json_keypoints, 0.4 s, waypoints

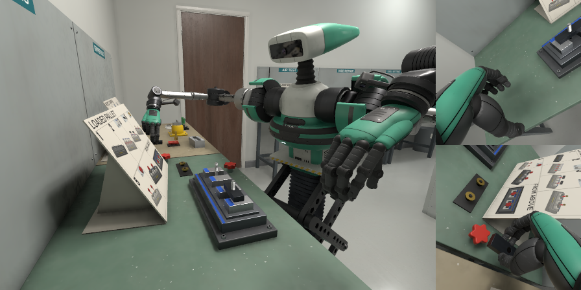R 474 -451 96, 10 -5 -99, 43 90 0, 20, tips 15 30 124, 24 65 125, 6 65 125, -10 41 58, -21 41 53. L 439 345 172, 0 0 -100, -94 35 0, 72, tips 15 -3 125, 21 -90 125, 4 -91 126, -13 -91 122, -28 -92 108. Base. Camera 825 486 335, -58 -77 -26, -80 60 0
{"right": {"points": [462.1, -444.4, 214.8, 465.7, -468.7, 95.7, 482.7, -432.6, 95.5], "thumb": [15.3, 30.0, 123.8], "index": [23.8, 65.0, 124.9], "middle": [5.7, 64.8, 125.3], "ring": [-9.5, 40.9, 57.6], "little": [-21.3, 40.8, 52.5]}, "left": {"points": [438.7, 344.9, 291.6, 396.0, 360.7, 171.4, 482.2, 328.3, 171.8], "thumb": [14.9, -3.2, 124.6], "index": [21.2, -90.0, 125.4], "middle": [3.8, -90.7, 125.7], "ring": [-12.8, -90.9, 121.9], "little": [-27.7, -92.1, 107.8]}, "base": [0.0, 0.0, 0.000]}

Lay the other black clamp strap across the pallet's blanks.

{"right": {"points": [437.3, -339.3, 234.1, 431.5, -351.9, 114.2, 450.4, -335.5, 114.2], "thumb": [18.4, 61.3, 110.6], "index": [21.5, 49.0, 119.8], "middle": [5.0, 47.8, 117.9], "ring": [-10.5, 41.9, 56.6], "little": [-21.3, 41.8, 50.5]}, "left": {"points": [438.9, 345.6, 291.2, 396.3, 361.4, 171.0, 482.4, 329.1, 171.4], "thumb": [14.9, -3.3, 124.7], "index": [21.2, -89.7, 125.4], "middle": [3.8, -90.8, 125.7], "ring": [-12.8, -91.1, 121.9], "little": [-27.7, -92.0, 107.8]}, "base": [0.1, 0.0, 0.000]}
